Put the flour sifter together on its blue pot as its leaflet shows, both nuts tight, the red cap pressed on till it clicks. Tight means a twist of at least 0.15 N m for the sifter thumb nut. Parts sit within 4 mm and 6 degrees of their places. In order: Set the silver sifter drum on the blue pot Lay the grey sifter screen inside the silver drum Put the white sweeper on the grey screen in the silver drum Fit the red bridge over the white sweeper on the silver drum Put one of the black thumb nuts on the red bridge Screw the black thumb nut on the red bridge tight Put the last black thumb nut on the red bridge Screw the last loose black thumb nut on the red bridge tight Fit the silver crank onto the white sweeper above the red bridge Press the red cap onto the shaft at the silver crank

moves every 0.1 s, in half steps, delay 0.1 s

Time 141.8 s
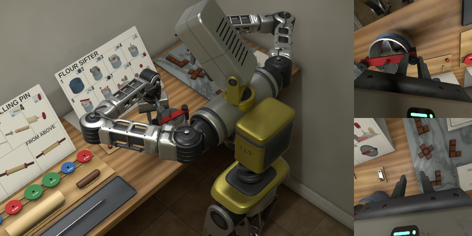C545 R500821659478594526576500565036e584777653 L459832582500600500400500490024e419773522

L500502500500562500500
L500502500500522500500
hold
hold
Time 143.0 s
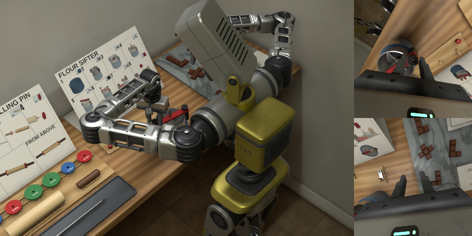C545 R500821659478594526576500565036e584777653 L459832582500600500403500523033e419773522

L500500500500394500500e499498498
L500500500500394500500
L500500500500392500500
L500500500500392500500
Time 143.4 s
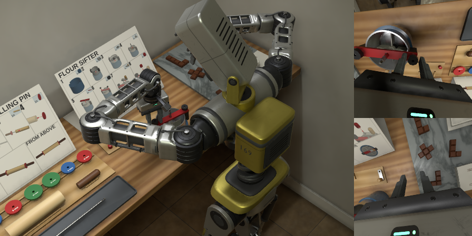C545 R500821659478594526576500565036e584777653 L459832582500600500422500438033e419773522

L500500500500394500500e499498498
L500500500500394500500
L500500500500392500500
L500500500500392500500
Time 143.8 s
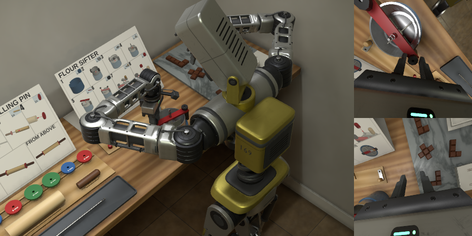C545 R500821659478594526576500565036e584777653 L459832582500600500482500402033e419773522

L500500500500392500500e499498498
L500502500500394500500
L500500500500394500500
L500500500500392500500
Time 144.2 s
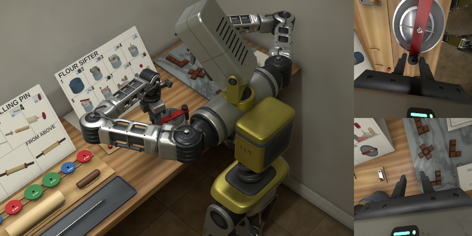C545 R500821659478594526576500565036e584776653 L459832582500600500559500420033e419773522

L500500500500392500500e503494501
L500500500500394500500
L500500500501394502500
L500500500500392500500
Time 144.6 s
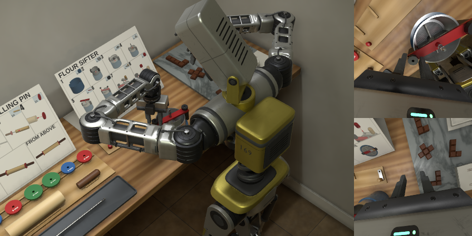C545 R500821659478594526576500565036e584776653 L459832582500600500599500489033e419773522

L500500500500392500500
L500500500498394501500
L500500500500394500500
L500500500500392500500e498498501
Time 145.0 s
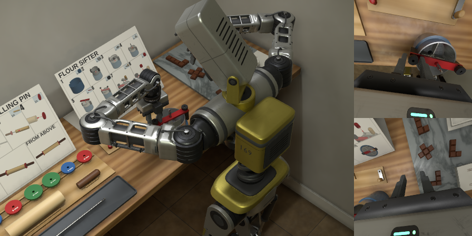C545 R500821659478594526576500565036e584776653 L459832582500600500576500565033e419774522

L500500500500392500500
L501500502500394500500
L500500500500394500500
L500500500500392500500e498496501
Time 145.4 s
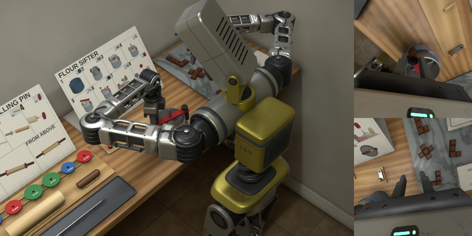C545 R500821659478594526576500565036e584776653 L459832582500600500504500600033e419774522

L500500500500400500500
L500500500500438500500
hold
hold
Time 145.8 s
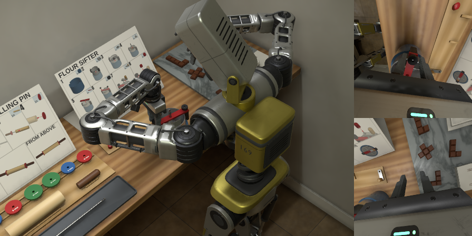C545 R500821659478594526576500565036e584776653 L459832582500600500441500581033e419774522

L500500500500500500481
hold
hold
hold
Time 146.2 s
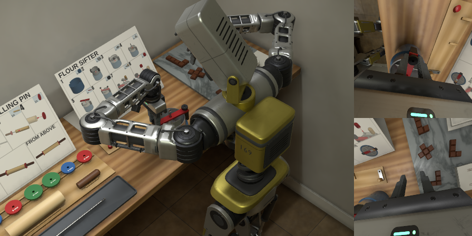C545 R500821659478594526576500565036e584776653 L459832582500600500440500580024e419774522

L500500500500508500500
L500500500500546500500
L500500500500586500500
L500500500500604500500
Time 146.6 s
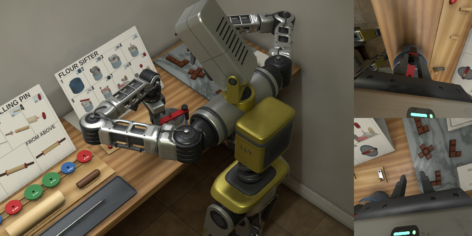C545 R500821659478594526576500565036e584776653 L459832582500600500470500595024e419774522

L500500500500606500500
L500500500500606500500
L500500500500608500500e499494503
L500500500500608500500
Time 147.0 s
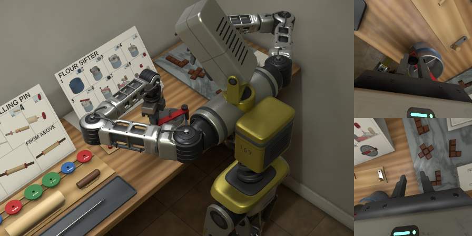C545 R500821659478594526576500565036e584776653 L459832582500600500540500592024e419774522

L500500500500608500500
L500500500500608500500
L500500500500606500500
L500500500500606500500
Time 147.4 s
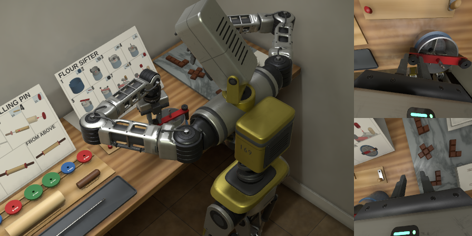C545 R500821659478594526576500565036e584776653 L459832582500600500594500533024e419774522

L500500500500608500500
L500500500500608500500e498494501
L500500500500606500500
L500500500500606500500
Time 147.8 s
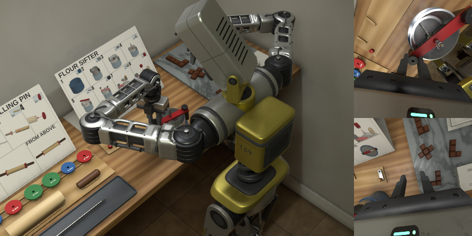C545 R500821659478594526576500565036e584776653 L459832582500600500584500445024e419773522

L500500500500608500500
L500500500500608500500
L500500500500608500500
L500500500500608500500
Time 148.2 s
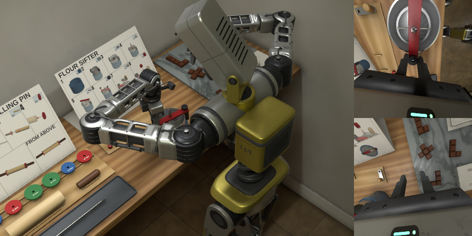C545 R500821659478594526576500565036e584776653 L459832582500600500527500404024e419773522

Re500502500 L500500500500606500500e500494500
L500500500500606500500
L500500500500608500500
L500500500500608500500
